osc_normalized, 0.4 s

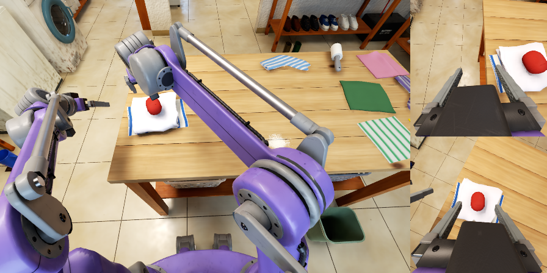R 543 179 204, 47 17 -87, 34 -94 0, 80. L 527 394 128, 65 -7 -75, 5 -99 13, 80. Camera 28 -3 670, 54 -2 -84, -5 -100 0

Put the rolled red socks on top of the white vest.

done
